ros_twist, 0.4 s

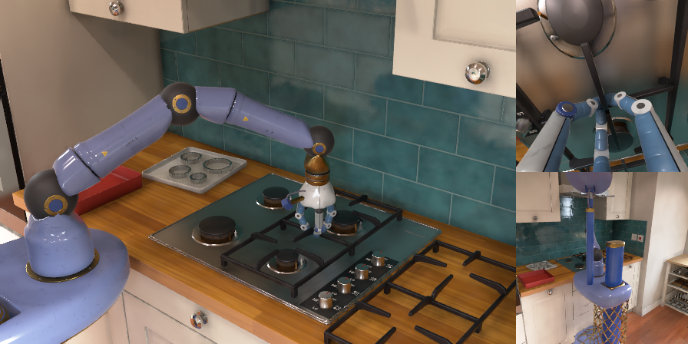R 572 -324 37, 7 6 -100, 70 70 9, 6, tips 0 -5 145, 12 6 146, -13 7 146. Base. Camera -596 -1206 882, 67 61 -42, 66 -75 -3

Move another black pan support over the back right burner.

twist: {linear: {x: 0.002, y: -0.002, z: -0.017}, angular: {x: -0.14, y: 0.13, z: 0.00}}
gripper: {position: 0.007}
thumb: {thumb_x: 0.000, thumb_y: -0.030, thumb_z: 0.026}
index: {index_x: 0.036, index_y: 0.022, index_z: 0.041}
middle: {middle_x: -0.037, middle_y: 0.021, middle_z: 0.041}
cmd_vel: {linear: {x: 0.000, y: 0.000}, angular: {z: 0.000}}
